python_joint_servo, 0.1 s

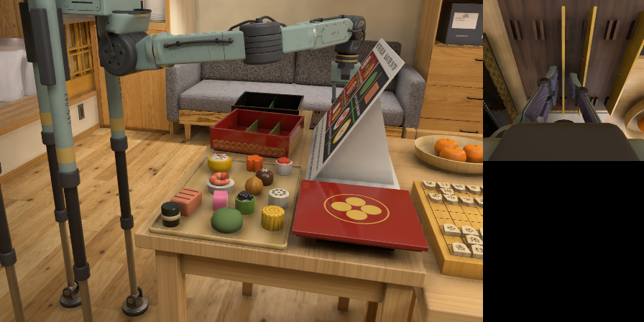R joints 12 97 -89 73 97 -93 -29, 787 255 793, 0 0 -100, 100 0 0, 20. Torso joints 555. Base. Camera 751 -1067 1133, -18 91 -37, 98 21 2
arm.servo_j([0.218, 1.695, -1.559, 1.281, 1.685, -1.618, -0.506])
arm.gripper.move(0.020)
torso.move(0.555)
base.move(0.000, 0.000, 0.000)

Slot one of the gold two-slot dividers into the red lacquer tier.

arm.gripper.move(0.000)
